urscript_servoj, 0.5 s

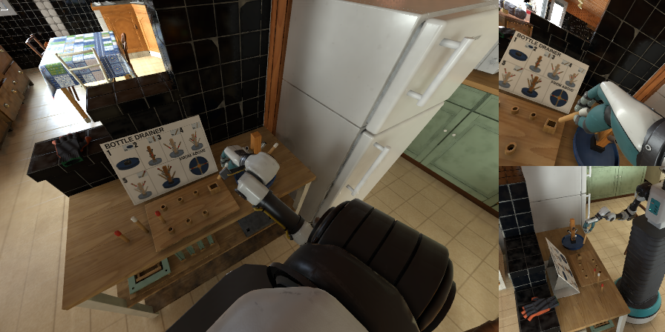R joints -9 23 127 6 -58 37, 455 -302 250, 41 13 -90, 89 -29 36, 5, tips 16 35 124, 23 55 125, 6 56 125, -10 42 56, -22 42 51. Torso joints 457. Base. Head -42 48. Camera 49 -57 777, 50 -44 -75, -67 -75 0
servoj([-0.1545, 0.4089, 2.2091, 0.0974, -1.0101, 0.6434])
rq_move(241)
set_thumb([0.016, 0.035, 0.124])
set_index([0.023, 0.055, 0.125])
set_middle([0.006, 0.056, 0.125])
set_ring([-0.010, 0.042, 0.056])
set_little([-0.022, 0.042, 0.051])
set_torso([0.457])
set_base([0.000, 0.000, 0.0000])
set_head([-0.7281, 0.8427])

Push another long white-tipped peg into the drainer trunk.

servoj([-0.3979, 0.6247, 2.2400, -0.3292, -0.9805, 1.3647])
rq_move(255)
set_thumb([0.015, 0.045, 0.121])
set_index([0.022, 0.051, 0.123])
set_middle([0.006, 0.050, 0.122])
set_ring([-0.011, 0.042, 0.056])
set_little([-0.021, 0.042, 0.051])
set_base([0.000, 0.000, 0.0006])
set_head([-0.7269, 0.8423])
